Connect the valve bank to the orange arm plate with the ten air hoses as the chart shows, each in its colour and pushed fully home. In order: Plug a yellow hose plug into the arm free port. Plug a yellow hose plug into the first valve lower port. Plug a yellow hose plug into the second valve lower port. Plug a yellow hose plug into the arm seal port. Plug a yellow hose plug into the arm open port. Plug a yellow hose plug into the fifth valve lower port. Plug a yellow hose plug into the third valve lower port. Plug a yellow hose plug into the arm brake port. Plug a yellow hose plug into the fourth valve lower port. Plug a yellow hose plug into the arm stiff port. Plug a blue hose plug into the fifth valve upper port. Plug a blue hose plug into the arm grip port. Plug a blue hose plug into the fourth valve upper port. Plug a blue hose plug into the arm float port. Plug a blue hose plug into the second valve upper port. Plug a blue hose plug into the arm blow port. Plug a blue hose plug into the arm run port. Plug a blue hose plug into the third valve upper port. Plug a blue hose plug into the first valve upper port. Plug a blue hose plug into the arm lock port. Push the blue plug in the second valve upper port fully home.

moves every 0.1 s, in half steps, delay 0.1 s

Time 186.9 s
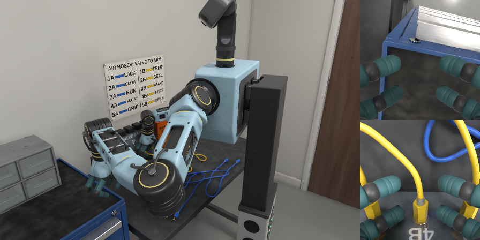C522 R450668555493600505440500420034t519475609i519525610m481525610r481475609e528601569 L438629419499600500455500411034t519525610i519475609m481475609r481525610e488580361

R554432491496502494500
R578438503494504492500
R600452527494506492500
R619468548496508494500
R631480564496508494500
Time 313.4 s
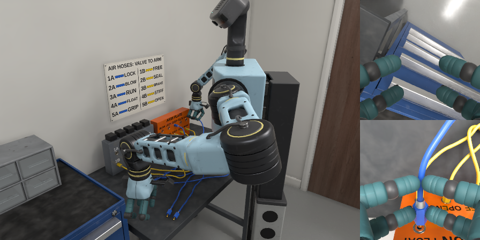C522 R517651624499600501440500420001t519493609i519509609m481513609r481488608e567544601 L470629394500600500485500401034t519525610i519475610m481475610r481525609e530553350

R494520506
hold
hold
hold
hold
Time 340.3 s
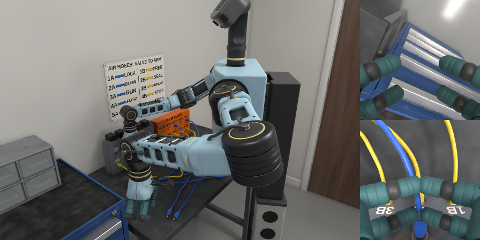C522 R435655530501600499438500422000t519495607i519505607m481508607r481490607e502595566 L471629393500600500485500401034t519525610i519475610m481475610r481525609e530553350

Rt500503498i500495497m500495497r500505497
R490502512t500502500i500497499m500498499r500503499
R496502506
Rt500502499i500497498
R498500506500500500500
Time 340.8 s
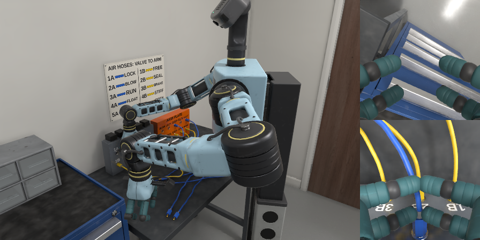C522 R434655530501600500438500422000t519494609i519506609m481509608r481489608e502595566 L471629394500600500485500401034t519525610i519475610m481475610r481525609e530553350

Rt500503498
hold
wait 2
R496502508t500500499i500498498m500499499r500502499
Rt500492500i500506500m500506501r500495500
Rt500486501i500515501m500513502r500488501
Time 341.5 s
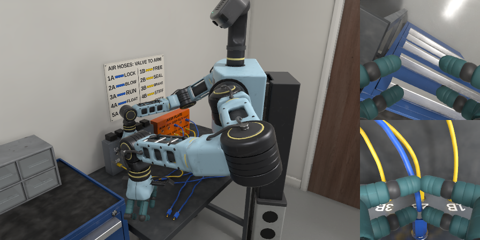C522 R434655531500600500438500422000t519493609i519507609m481510608r481489608e502595566 L470629394500600500485500401034t519525610i519475610m481475610r481525609e530553350

Rt500484501i500517501m500515502r500486502
Rt500487500m500514501r500488501
Ri500507500m500507500r500494500
Rt500497500
hold
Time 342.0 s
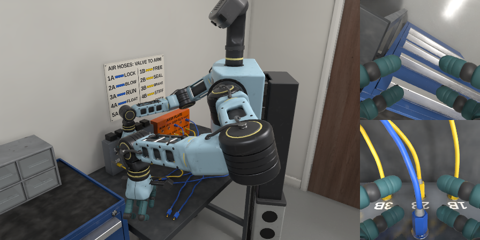C522 R434655531501600500438500422033t519475609i519524610m481525609r481475609e502594566 L470629394500600500485500401034t519525610i519475610m481475610r481525609e530553350

hold
hold
R502494500
R506482498
R514464492
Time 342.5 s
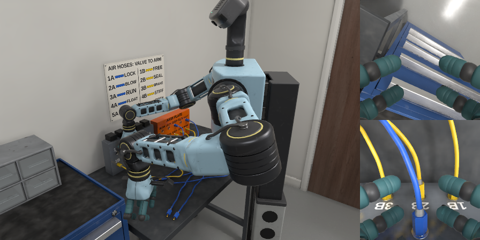C522 R434655531501600500438500422034t519475610i519525610m481525609r481475609e502594566 L470629394500600500485500401034t519525610i519475610m481475610r481525609e530553350

R526444482500498500500
R536438470500488500500
R541446459500474498500
R541464451500456498500
R537482445500438498500
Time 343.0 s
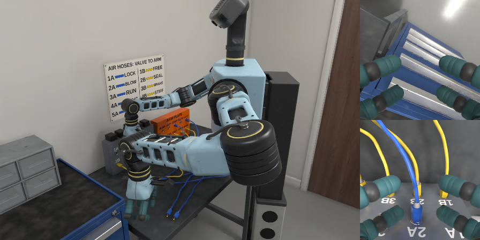C522 R440644525500600500447500415034t519475610i519525610m481525609r481475609e503593569 L470629394500600500485500401034t519525610i519475610m481475610r481525609e530553350

R533494446500426498500
R531500446500418498500
R529504446500416498500
R529506446500416500500
R529506446498416500500
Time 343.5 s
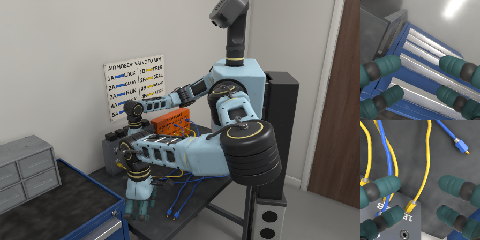C522 R446644514501600501499501400034t519475610i519525610m481525609r481475609e501593567 L470629394500600500485500401034t519525610i519475610m481475610r481525609e530553350

R529506446498416500500
R529504448500416498500
R527504450500418500500
R523502456500430500500
R520504466500446500500
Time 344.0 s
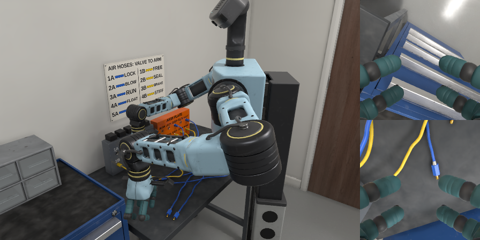C522 R451645503501600501553501415034t519475610i519525610m481525609r481475609e499592563 L470629394500600500485500401034t519525610i519475610m481475610r481525609e530553350

R514502478500464500500
R510500488498480500500
hold
hold
R502500502
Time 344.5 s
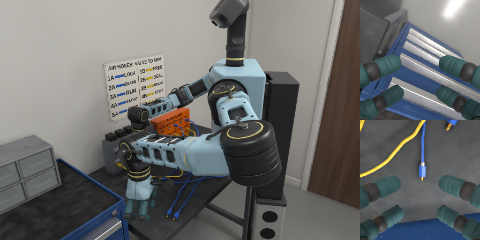C522 R453646500501600501566500425034t519475610i519525610m481525609r481475609e498592562 L470629394500600500485500401034t519525610i519475610m481475610r481525609e530553350

hold
R502504502t500504500i500496500m500496500r500504500
R502524498t500504498i500495497m500494498r500506498
R500550496500502500500t500503500i500497500m500496500r500504500
R498584492t500505498i500493497m500494497r500506497
R496608488500504500500t500501500i500499500m500499500r500501500
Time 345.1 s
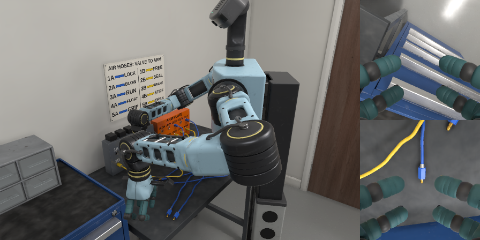C522 R452652500501600501565500424024t519479609i519520609m481520608r481480608e499594560 L470629394500600500485500401034t519525610i519475610m481475610r481525609e530553350

R498622488i500501501m500501501r500499501
R498626492
R500614496i500502501
R502596500
R504572500
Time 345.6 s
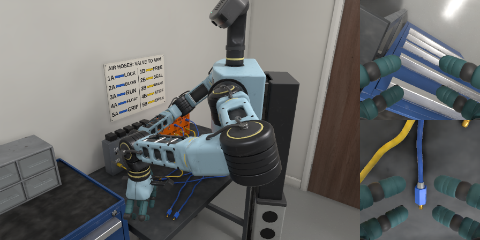C522 R451676498502600501564500423025t519480609i519521609m481521609r481479609e501601552 L470629394500600500485500401034t519525610i519475610m481475610r481525609e530553350

R504550502
R502530502
hold
R502506502
hold
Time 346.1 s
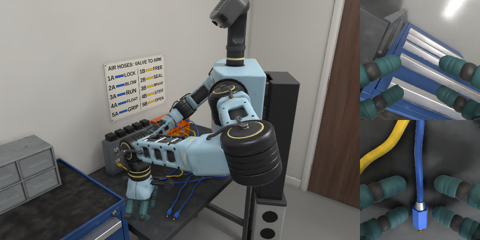C522 R452682498501600501564500423025t519480609i519521609m481520609r481480609e501602550 L470629394500600500485500401034t519525610i519475610m481475610r481525609e530553350

hold
Rt500504501i500495501m500496501r500504501
hold
Rt500504501m500496501r500504501
Rt500505500i500495500m500495500r500505500
Rt500505500i500495500m500495500r500505500
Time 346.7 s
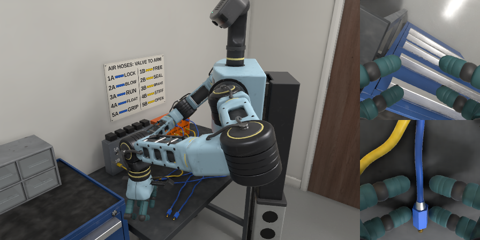C522 R451682498501600501564500423014t519485609i519515609m481516609r481484609e501602550 L470629394500600500485500401034t519525610i519475610m481475610r481525609e530553350

Rt500505500i500495500
Rt500504501i500496501m500501501r500499501
Rt500504501i500496501
Rt500505501i500496501
Rt500505500i500495500
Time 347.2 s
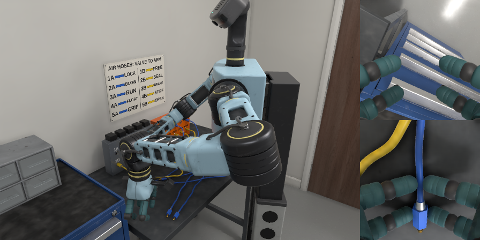C522 R451682498501600501564500423003t519491610i519510609m481515609r481485609e501602550 L470629394500600500485500401034t519525610i519475610m481475610r481525609e530553350

Rt500502499i500497498m500497499r500503499
Rt500507494i500489492m500489493r500511493
R504502502t500511490i500483486m500483487r500517487
R504494500t500512490i500482484m500482486r500517486
R504480500i500483485m500483486r500516487
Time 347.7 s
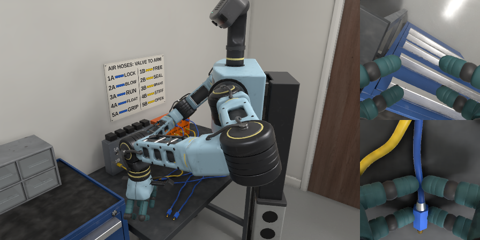C522 R452682498501600501564500423001t519492609i519509608m481513608r481488607e501602550 L470629394500600500485500401034t519525610i519475610m481475610r481525609e530553350

R502464500
R502448502e490482522
R502434502
R502434502
R502444502
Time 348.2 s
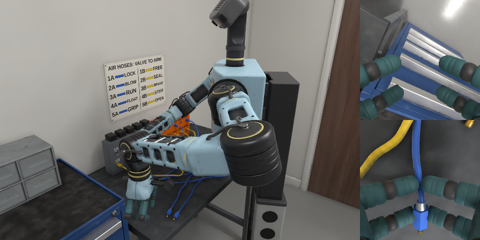C522 R452672498501600501564500423001t519492609i519509608m481513608r481488607e500599554 L470629394500600500485500401034t519525610i519475610m481475610r481525609e530553350

R502462502
hold
R502490502
hold
hold
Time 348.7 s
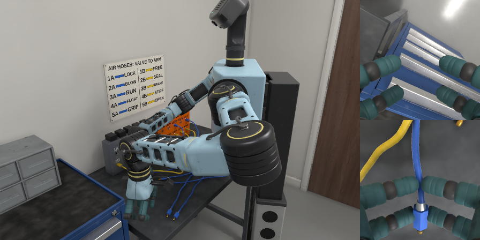C522 R452667498501600501564500423001t519492609i519509608m481513608r481488607e500598555 L470629394500600500485500401034t519525610i519475610m481475610r481525609e530553350

hold
R508484508500510502500
R514466516500524502500
R528434530500544502500
R539408541500562500500
R549392551500576500500
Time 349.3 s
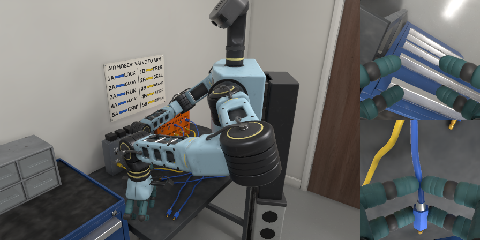C522 R455659501500600501548501412001t519492609i519509608m481513608r481488607e502597562 L470629394500600500485500401034t519525610i519475610m481475610r481525609e530553350

R555390561500582498500
R561404579500582498500
R567424599502580498500
R572442615502578498500
R574456627502576498500
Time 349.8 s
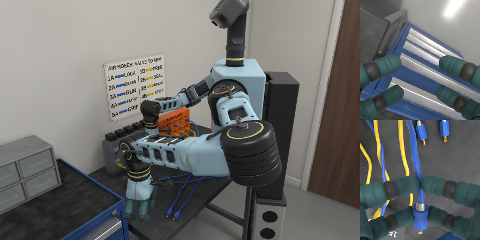C522 R467640519500600500490500401000t519492609i519508608m481513608r481488607e512595578 L470629394500600500485500401034t519525610i519475610m481475610r481525609e530553350

R574468631500574498500
R570476635500568498500
R560488639500556496500
R548498643500542496500
R538510645502530496500
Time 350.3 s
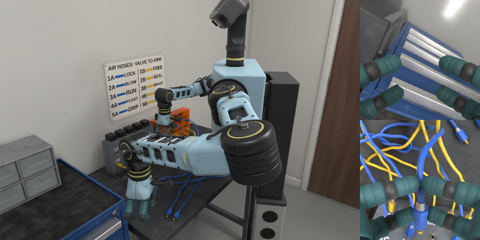C522 R478637543500600499453500412000t519492608i519508608m481513608r481488607e534584596 L470629394500600500485500401034t519525610i519475610m481475610r481525609e530553350

R530518646502522496500
R528526646502518498500
R526530642500516498500
R518544626500514498500
R507556606
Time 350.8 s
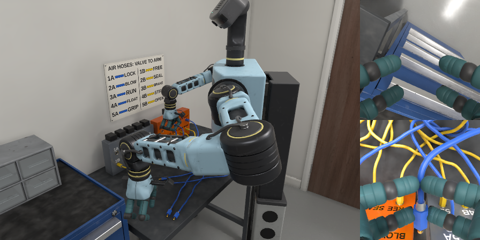C522 R483642571502600499442501419000t519492608i519508608m481513608r481488607e549567603 L470629394500600500485500401034t519525610i519475610m481475610r481525609e530553350

R495566574500506500500
R489568548
R486556526
R490538512
R494520504i500484486
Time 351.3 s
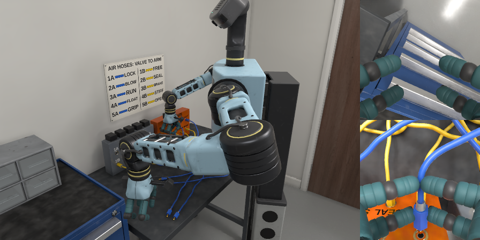C522 R481654582503600498439500420000t519492608i519508608m481513608r481488607e548571603 L470629394500600500485500401034t519525610i519475610m481475610r481525609e530553350

hold
hold
hold
R502500500
hold
hold
hold
R502498498
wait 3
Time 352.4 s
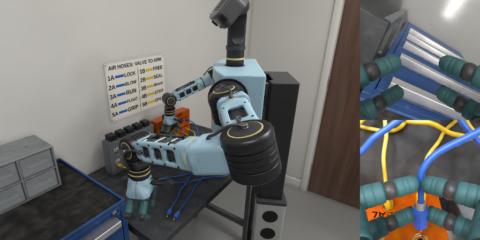C522 R480655582502600499439501420000t519492609i519508608m481513608r481488607e548572602 L470629394500600500485500401034t519525610i519475610m481475610r481525609e530553350

R496500506502500504500
R490502510504502506500
R486502514
R484500514
R484498514
R484498514
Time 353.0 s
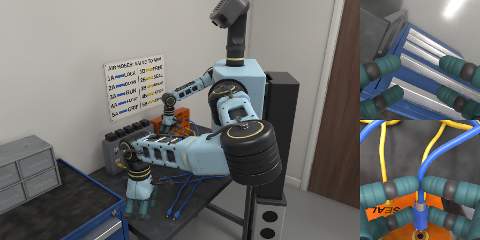C522 R478655584500600501439500421000t519492609i519508608m481513608r481488607e547573602 L470629394500600500485500401034t519525610i519475610m481475610r481525609e530553350

R482498516
R480500516
R478500518
R480500518
R482500516
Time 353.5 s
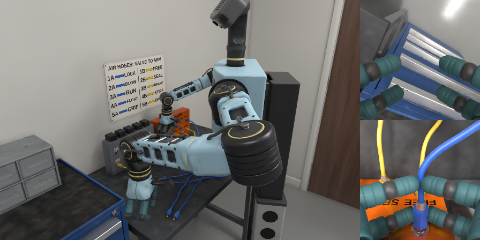C522 R475655586500600501439500421000t519492609i519508608m481513608r481488607e545576601 L471629394500600500485500401034t519525610i519475610m481475610r481525609e530553350

R488500512
R496500506
R500500502
R502500500
hold
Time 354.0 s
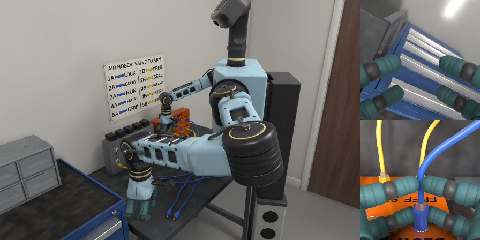C522 R474655587499600501439500421000t519492609i519508608m481513608r481488607e545575601 L471629394500600500485500401034t519525610i519475610m481475610r481525609e530553350

hold
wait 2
Rt500509492i500486488m500486489r500513490
Rt500499497i500497495m500495495r500504496
Rt500488500i500511500m500508500r500491501
R500498502t500485501i500516501m500512501r500487502
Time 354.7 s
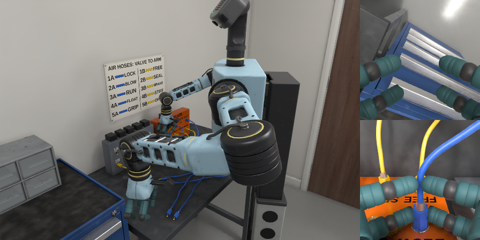C522 R474655587500600501439500421006t519489607i519510607m481514608r481486607e545575601 L470629394500600500485500401034t519525610i519475610m481475610r481525609e530553350

R504488498t500485502i500518502m500513502r500487502
R510472492t500492501i500511501m500508501r500492501
R522448480500498500500i500504501m500503501r500497501
R532432466498494500500
R535436438498482498500
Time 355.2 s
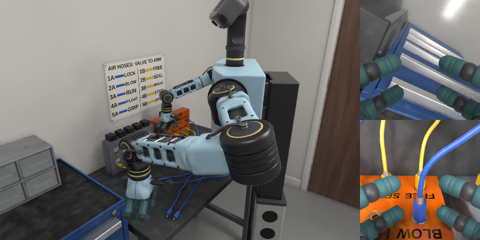C522 R476649584499600501439500420034t519475609i519525609m481525609r481475610e548571603 L470629394500600500485500401034t519525610i519475610m481475610r481525609e530553350

R535452410498468498500
R526472380498454498500
R516486360498444498500e466542488
R512496350498440498500
R508498348500438500500
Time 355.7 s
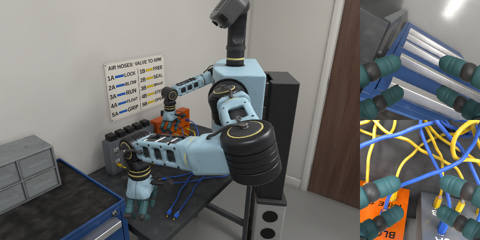C522 R481643562500600500465500406034t519475609i519525610m481525610r481475610e545574602 L470629394500600500485500401034t519525610i519475610m481475610r481525609e530553350

R510500346500436500500
R508500346500436500500
R506510352498438500500
R504524358498440500500
R506548374498446500500
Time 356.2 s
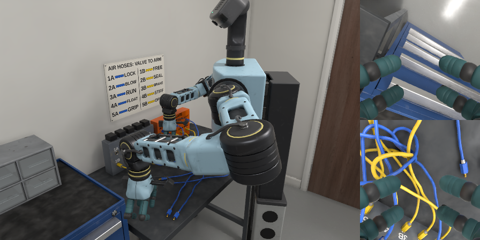C522 R483645532501600500508500400034t519475609i519525610m481525610r481475610e531590592 L470629394500600500485500401034t519525610i519475610m481475610r481525609e530553350

R507566392500454500500
R507566420500466500500
R507556444500476500500
R506534468498486500500
hold
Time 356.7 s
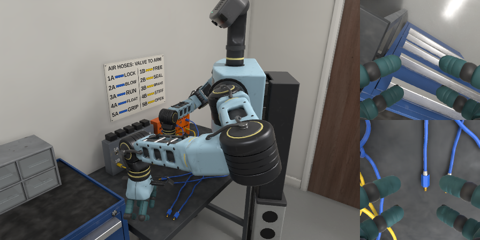C522 R483656516501600501532501405034t519475609i519525610m481525610r481475610e523600581 L470629394500600500485500401034t519525610i519475610m481475610r481525609e530553350

hold
hold
hold
R496526500t500504500i500496499m500496499r500504499
R490554498500500502500
R484588496
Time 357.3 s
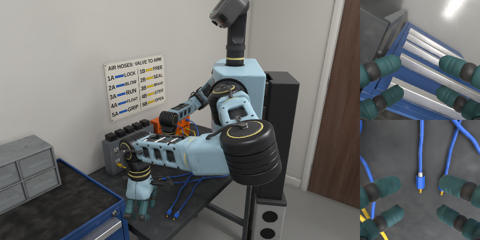C522 R483658515501600500533500405031t519477609i519524609m481524609r481476610e523601579 L470629394500600500485500401034t519525610i519475610m481475610r481525609e530553350

R482606496t500503499i500495498m500495498r500505498
R486608498t500501500i500499500m500499500r500501500
R492596500
R498572502
R502550500
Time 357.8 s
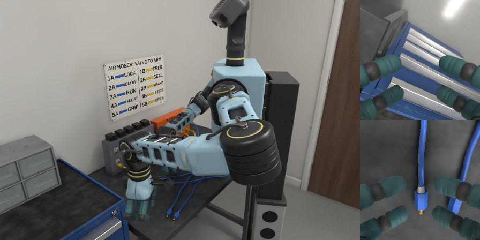C522 R480679514501600501533500405025t519480609i519521609m481521609r481479609e523606574 L470629394500600500485500401034t519525610i519475610m481475610r481525609e530553350

R504528502
R502514502
hold
Rt500499501i500500501
hold
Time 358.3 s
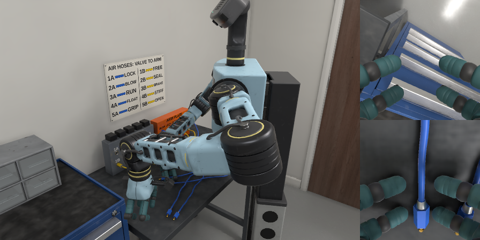C522 R480682514500600501533500405025t519480608i519521608m481520608r481479608e524607573 L470629394500600500485500401034t519525610i519475610m481475610r481525609e530553350

Rm500501501
Rt500504501i500496501m500496501r500504501
hold
Rt500504501i500496501m500496501r500504501
Rt500504501i500496501m500496501r500504501
Rt500504501i500496501m500496501r500504501
Rt500504501i500496501m500496501r500504501
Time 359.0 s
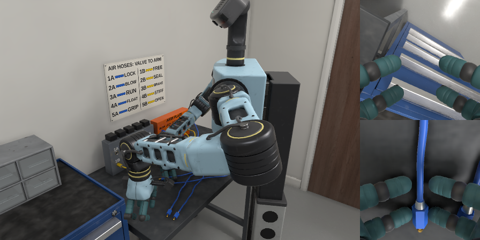C522 R480682514500600501533500405012t519487608i519514608m481515608r481485608e524607573 L470629394500600500485500401034t519525610i519475610m481475610r481525609e530553350

Rt500504501i500496501m500502501r500498501
Rt500504501i500496501r500498501
Rt500504501i500496501
Rt500504501i500496501
Rt500502501i500498501
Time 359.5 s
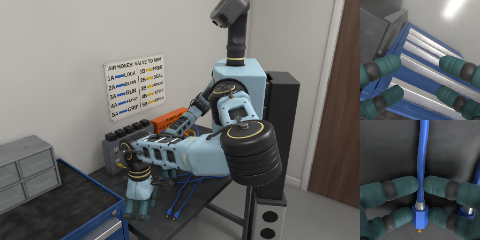C522 R480682514500600501533500405002t519492608i519510608m481516608r481484608e524607573 L470629394500600500485500401034t519525610i519475610m481475610r481525609e530553350

Rt500503498i500494497m500493497r500506497
R504506502t500507494i500488491m500486492r500513492
R504498500t500511491i500483486m500482487r500518487
R504484500
R504468498
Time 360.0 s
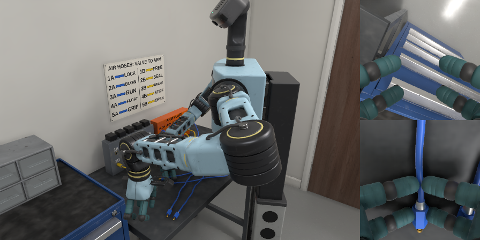C522 R480682514501600501533500405000t519492608i519509607m481513607r481487607e524607573 L470629394500600500485500401034t519525610i519475610m481475610r481525609e530553350

R502450500t500509494i500487490m500487491r500513491
R500436500t500507495i500489492m500490493r500510493
R500434502t500506497i500492495m500492496r500507496
R502444502t500504498i500495497m500495498r500504498
R502462502t500502499i500497499m500497499r500502499
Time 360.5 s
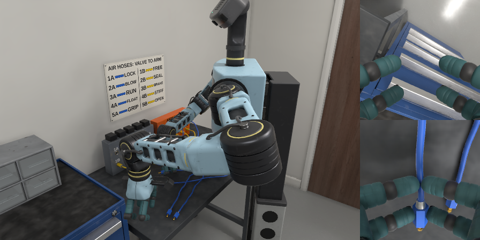C522 R480670514500600500532500405001t519492609i519509608m481514609r481487608e523604576 L470629394500600500485500401034t519525610i519475610m481475610r481525609e530553350

R502478502i500496498m500497498
Rt500503498r500503498
hold
hold
hold
R506486508500508500500
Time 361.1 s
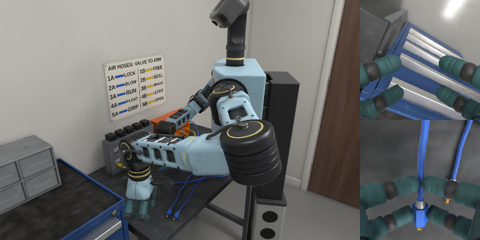C522 R480668514500600501532500405002t519492609i519509609m481514609r481486609e523603577 L470629394500600500485500401034t519525610i519475610m481475610r481525609e530553350

R508470516500516500500
R512440532500528500500
R517414548500540500500
R521394562500550500500
R525390572500554500500
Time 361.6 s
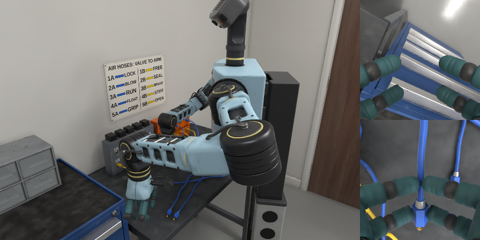C522 R482656520500600500513500401002t519492609i519509609m481514609r481486609e526599583 L470629394500600500485500401034t519525610i519475610m481475610r481525609e530553350

R529404584500556498500
R533424598500556498500
R540446611500554498500
R544460623502552498500
R546466633502552498500
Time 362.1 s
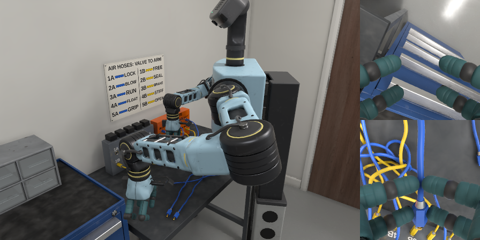C522 R488641539500600499476499403001t519492609i519509609m481514609r481486609e539585597 L470629394500600500485500401034t519525610i519475610m481475610r481525609e530553350

R546468637502552498500
R548472637500548500500
R552476635500542500500
R558484633500534500500e576324493
R564492631500526500500
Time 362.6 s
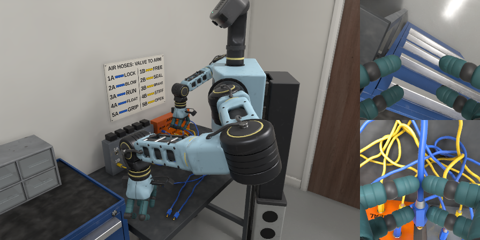C522 R498636566501600499447500415001t519492609i519509609m481514608r481486608e557551604 L470629394500600500485500401034t519525610i519475610m481475610r481525609e530553350

R566496631502520500500
R566500631502516500500
R562504631502514500500
R554508631502510500500
R538518627
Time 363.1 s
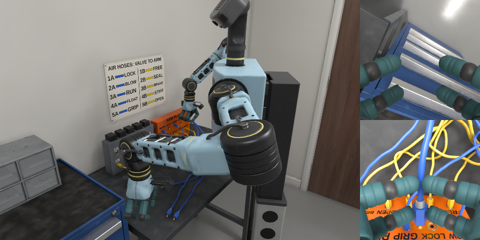C522 R509637592500600499437500422001t519492609i519509609m481514608r481487608e566531598 L470629394500600500485500401034t519525610i519475610m481475610r481525609e530553350

R520530622502498502500
R501550604504494502500
R489566582504494502500
R483574556
R478570534
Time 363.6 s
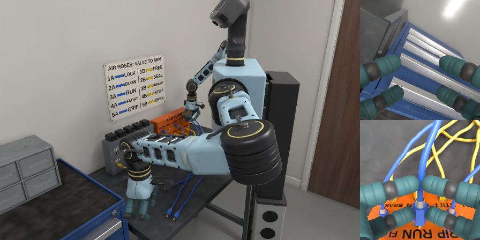C522 R510646612499600500439500421001t519492609i519509609m481513608r481487608e564538601 L470629394500600500485500401034t519525610i519475610m481475610r481525609e530553350

R482554518
R486536508
hold
R498508498
hold
